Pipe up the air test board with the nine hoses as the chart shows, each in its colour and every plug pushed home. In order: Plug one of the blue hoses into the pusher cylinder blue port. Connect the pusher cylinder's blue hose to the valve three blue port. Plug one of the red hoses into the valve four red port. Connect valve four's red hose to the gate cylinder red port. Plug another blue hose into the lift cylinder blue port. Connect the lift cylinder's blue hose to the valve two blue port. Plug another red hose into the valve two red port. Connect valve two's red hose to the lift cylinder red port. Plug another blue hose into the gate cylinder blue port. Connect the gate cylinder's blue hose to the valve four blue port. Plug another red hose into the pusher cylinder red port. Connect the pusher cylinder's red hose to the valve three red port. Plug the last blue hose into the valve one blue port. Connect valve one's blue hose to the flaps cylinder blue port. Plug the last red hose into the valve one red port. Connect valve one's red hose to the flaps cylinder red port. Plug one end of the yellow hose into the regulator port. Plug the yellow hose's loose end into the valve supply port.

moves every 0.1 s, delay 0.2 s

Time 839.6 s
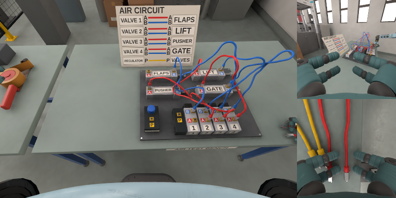C558 R661649296508600501495501400027t519479609i519521609m481521608r481479609e622575231 L395571326588500548548499412026t519521609i519479609m481479609r481521609e386590236 E500557

hold
hold
R500505499i500499500m500499500r500499501
R500508499t500503499i500495498m500495498r500504498
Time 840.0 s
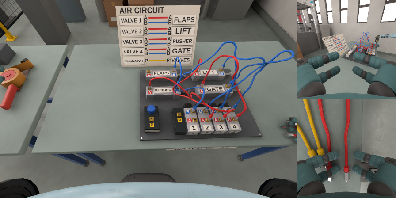C558 R661649296508600500495501400027t519479609i519521609m481521609r481479609e623575231 L395571326588500548548499412026t519521609i519479609m481479609r481521609e386590236 E500557

Rt500507497i500490495m500490495r500510495
Rt500510494i500486491m500487492r500514492
Rt500509495i500488492m500489494r500512494
Rt500497502i500506504m500507506r500493506
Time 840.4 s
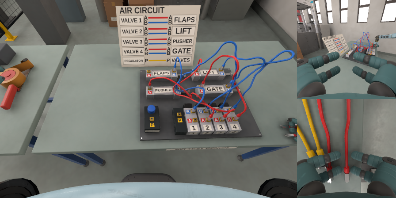C558 R661650296508600500495501400016t519483607i519515606m481514605r481485605e623575231 L395571326588500548548499412026t519521609i519479609m481479609r481521609e386590236 E500557

Rt500494503m500509507r500490508
Rm500511508r500489508
Rt500504502i500498503m500506506r500494506
Rt500504501i500496502m500504504r500497504
